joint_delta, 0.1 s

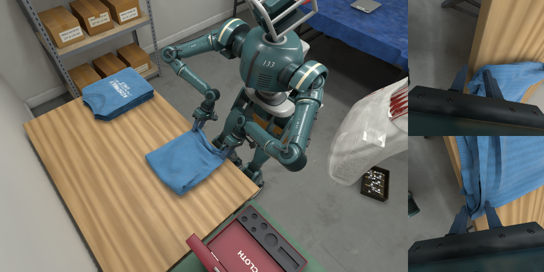R joints 68 41 -112 131 -159 82 15, 354 -129 808, 51 0 -86, 86 -1 51, 34. L joints 73 30 -117 128 -155 84 23, 352 91 806, 51 -1 -86, 86 1 51, 34. Torso joints 398. Base. Camera 880 540 1871, -40 -46 -80, -76 65 0

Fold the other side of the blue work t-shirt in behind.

R502500502497511496496496 L498498501498500503504496 B500500500
